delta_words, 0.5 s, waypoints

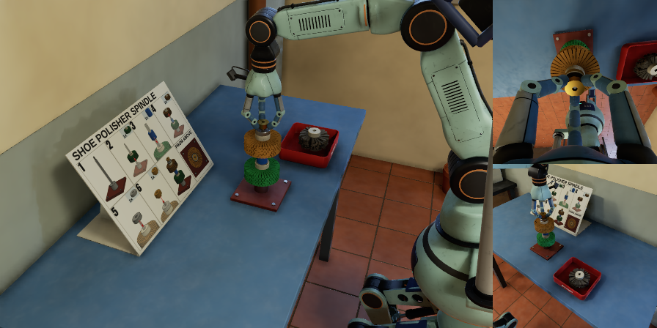R 41 580 1013, 0 100 0, 85 0 53, 24, tips 0 -19 146, 17 10 146, -18 10 146. Camera 815, 0 58 82, 100 0 0

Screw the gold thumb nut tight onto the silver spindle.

R right 1 up 1 cw 34 close 15t500520490i476489486m523484485
